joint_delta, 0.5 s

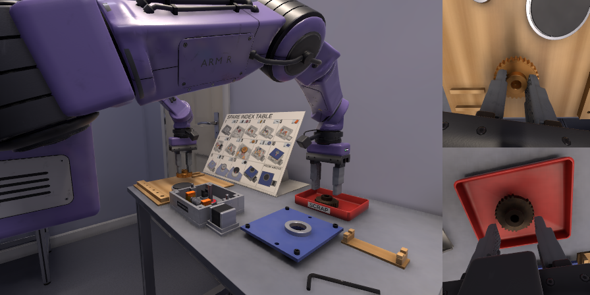R joints 109 14 37 50 -19 -83 44, 662 -215 57, 0 -1 -100, -2 -100 1, 49. L joints 146 19 13 112 -22 -49 120, 470 232 61, 0 0 -100, -98 21 0, 27. Torso joints 672. Base. Camera 86 -498 253, 61 78 -14, 79 -62 -2

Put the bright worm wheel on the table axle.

R714660424929362656585517 L536383630506598463619473 B500500500
